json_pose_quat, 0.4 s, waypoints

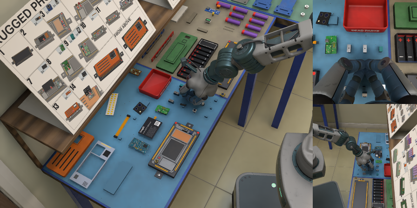R 477 -231 32, 46 -20 -86, -84 -40 -36, 1, tips 0 -10 159, 10 0 159, 0 10 159, -11 0 159. Base. Camera 434 551 1061, 12 -58 -81, -99 -10 -8
{"arm": {"position": [0.477, -0.231, 0.032], "rotation": [0.049, -0.798, 0.543, -0.255], "gripper": 0.001, "thumb": [0.000, -0.010, 0.159], "index": [0.010, 0.000, 0.159], "middle": [0.000, 0.010, 0.159], "ring": [-0.011, 0.000, 0.159]}, "base": [0.000, 0.000, 0.000]}

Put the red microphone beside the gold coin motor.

{"arm": {"position": [0.473, -0.229, 0.042], "gripper": 0.000, "thumb": [0.000, 0.000, 0.153], "index": [-0.005, 0.000, 0.151], "middle": [0.000, -0.005, 0.151], "ring": [0.005, 0.000, 0.150]}}
